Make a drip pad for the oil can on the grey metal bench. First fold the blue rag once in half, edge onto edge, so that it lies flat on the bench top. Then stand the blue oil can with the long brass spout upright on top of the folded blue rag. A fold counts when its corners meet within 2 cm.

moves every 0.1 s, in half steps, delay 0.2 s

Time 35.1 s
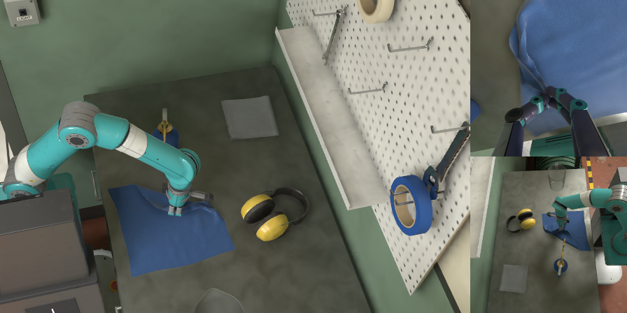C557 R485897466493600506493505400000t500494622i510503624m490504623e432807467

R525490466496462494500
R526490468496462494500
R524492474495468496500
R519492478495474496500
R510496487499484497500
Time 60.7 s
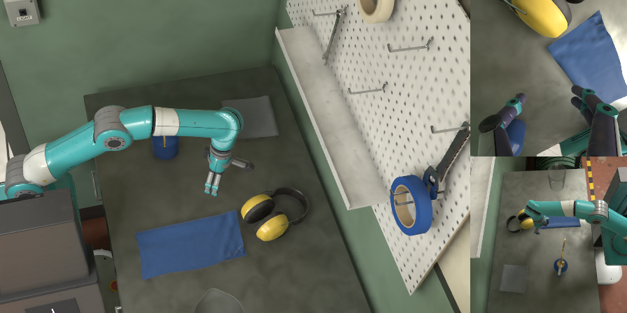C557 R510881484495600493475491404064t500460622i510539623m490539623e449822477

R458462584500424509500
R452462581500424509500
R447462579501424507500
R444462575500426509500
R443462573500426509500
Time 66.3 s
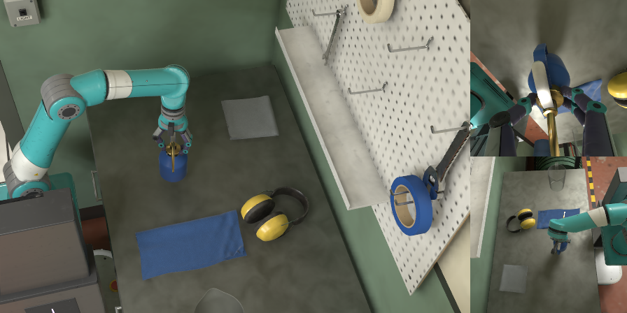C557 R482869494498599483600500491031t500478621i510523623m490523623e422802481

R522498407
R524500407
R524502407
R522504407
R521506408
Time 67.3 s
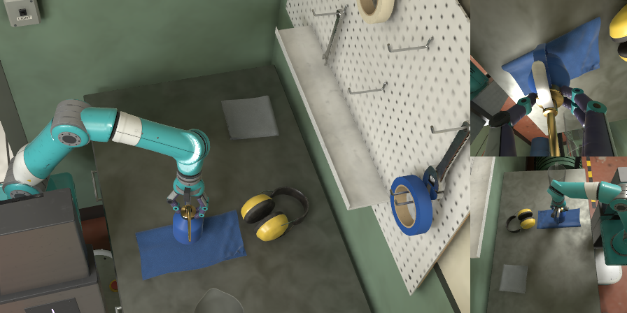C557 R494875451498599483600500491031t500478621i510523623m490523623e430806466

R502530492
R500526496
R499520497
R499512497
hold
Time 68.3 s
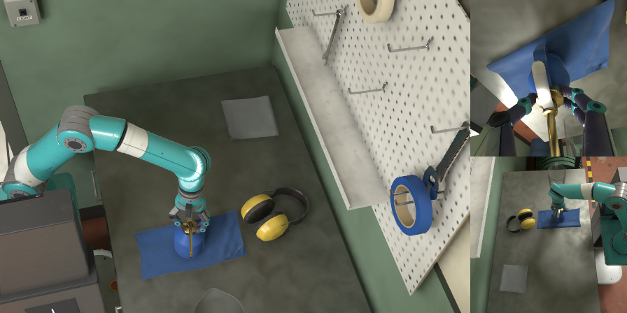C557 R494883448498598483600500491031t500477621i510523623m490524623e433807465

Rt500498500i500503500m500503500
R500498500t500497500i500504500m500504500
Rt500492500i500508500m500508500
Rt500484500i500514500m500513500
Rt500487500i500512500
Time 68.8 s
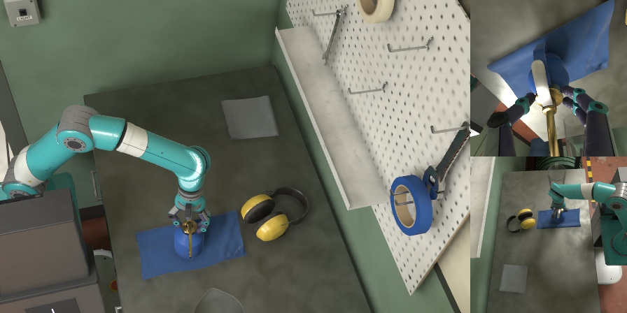C557 R494883448499598483600500491041t500472622i510528624m490528623e433807465

Rt500492500
hold
hold
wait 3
R501484503
R501466507
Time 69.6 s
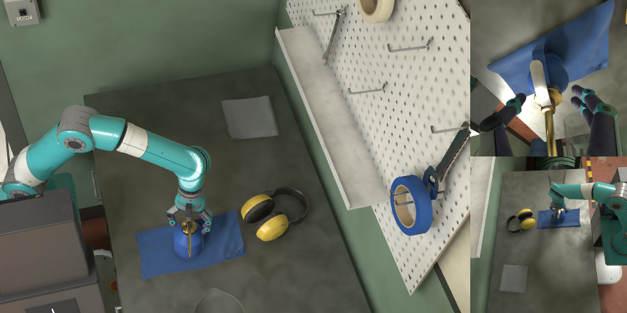C557 R494883448498598483600500491064t500460622i510539624m490539623e433807465

R500444509
R501428512
R502418514
R501412516
R501414516
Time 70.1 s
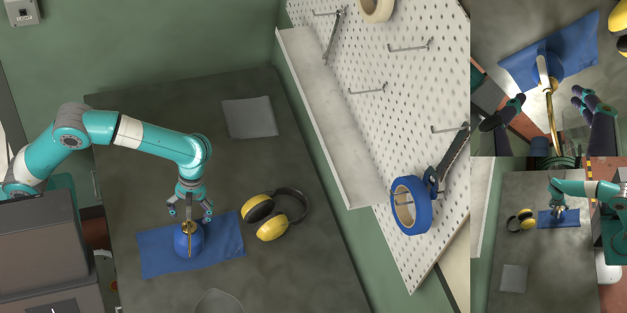C557 R495868451499598483600500491065t500460622i510539624m490539623e430805466

R502420514
R501438512
R500456509
R500476504
hold
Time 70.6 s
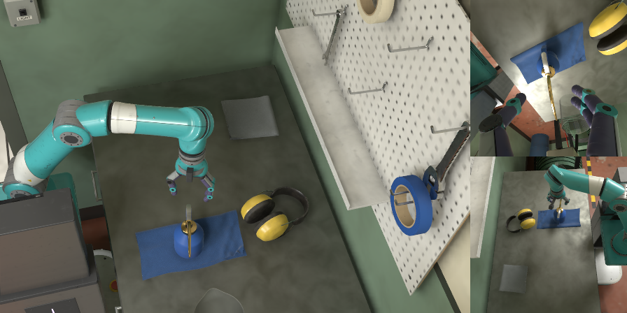C557 R495851454499598483600500491065t500460622i510539624m490539623e430805467

hold
hold
hold
hold
hold
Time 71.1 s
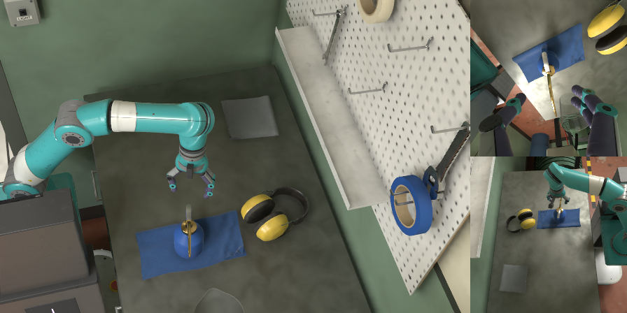C557 R495849454498598483600500491065t500460622i510539624m490539623e431806468

hold
hold
hold
hold
hold
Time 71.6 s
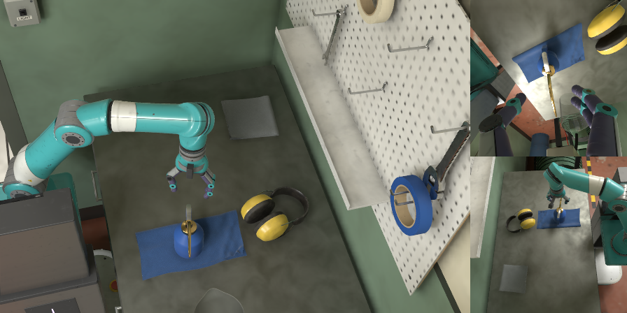C557 R495849454498598483600500491065t500460622i510539624m490539623e431806468

done
